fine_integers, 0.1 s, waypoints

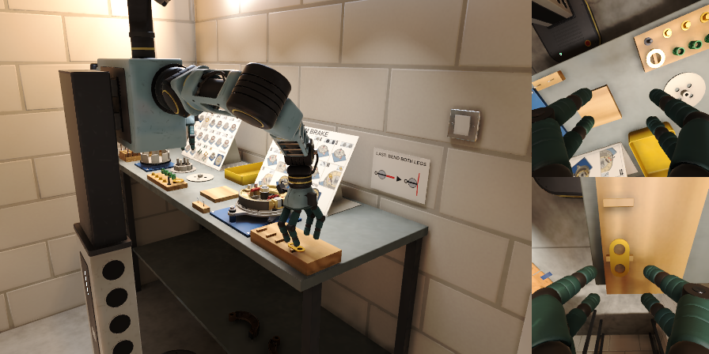R 301 -382 86, 1 -8 -100, 100 3 0, 50, tips 18 -33 131, 19 33 131, -19 33 131, -19 -33 131. L 304 334 199, 0 0 -100, 34 94 0, 62, tips 18 39 131, 19 -39 131, -19 -39 132, -19 40 132. Base. Camera -308 -1103 527, 54 79 -29, 82 -57 0
30125,-38162,8591,21393,22133,-877,4976,1843,-3300,13105,1857,3296,13067,-1857,3262,13114,-1857,-3278,13133,30403,33425,19919,5439,30931,-64,6196,1830,3939,13121,1857,-3876,13083,-1857,-3941,13165,-1857,3971,13159,0,0,0

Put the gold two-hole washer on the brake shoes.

30139,-38154,8639,21466,22205,-785,6341,1843,-4300,13255,1857,4296,13317,-1857,4312,13264,-1857,-4328,13283,30371,33469,19914,5674,30862,-38,6312,1830,3934,13124,1857,-3881,13076,-1857,-3909,13164,-1857,3936,13159,-34,-42,-4
